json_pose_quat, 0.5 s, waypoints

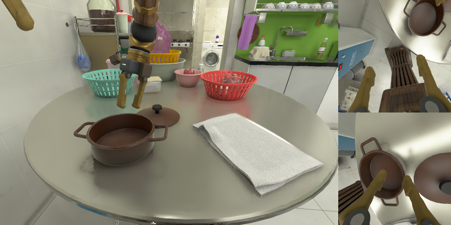R 574 -261 837, -4 34 -94, 18 -92 -34, 41. L 430 -12 1036, 0 0 -100, 0 -100 0, 100. Camera 158 -60 1020, 68 -59 -43, -65 -76 1
{"right": {"position": [0.574, -0.261, 0.837], "rotation": [0.173, -0.980, -0.095, 0.005], "gripper": 0.041}, "left": {"position": [0.430, -0.012, 1.036], "rotation": [0.002, -1.000, 0.000, 0.001], "gripper": 0.100}}

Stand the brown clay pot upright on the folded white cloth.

{"right": {"position": [0.543, -0.298, 0.800], "rotation": [0.174, -0.980, -0.095, -0.001]}, "left": {"rotation": [0.002, -1.000, 0.000, 0.000]}}
